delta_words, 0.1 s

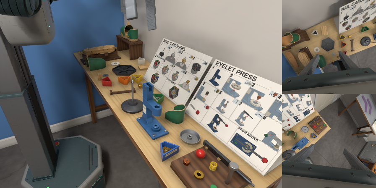R 6 82 503, 10 91 -41, -38 -34 -86, 128. L -107 153 1274, 1 100 0, 24 0 -97, 84. Base. Camera 574, 0 52 86, 100 -1 0

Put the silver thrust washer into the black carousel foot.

R right 0 L left 47 down 14 away 38 tipleft 1 close 3
